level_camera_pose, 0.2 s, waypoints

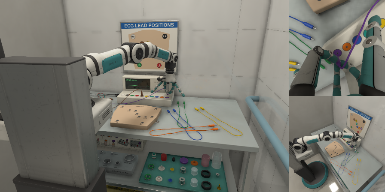R 152 482 1330, -7 100 1, 24 0 97, 15, tips 0 -11 130, 107 -35 134, 7 12 132, -12 17 142, -111 -36 131. Base. Camera 570, -1 35 94, 100 3 0
R538621583493600501524500597015t500500500i500500500m500500500r500500500l500500500 B500500500

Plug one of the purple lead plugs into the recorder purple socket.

R537622583493600501524500597000t500507494m495490492l499500500
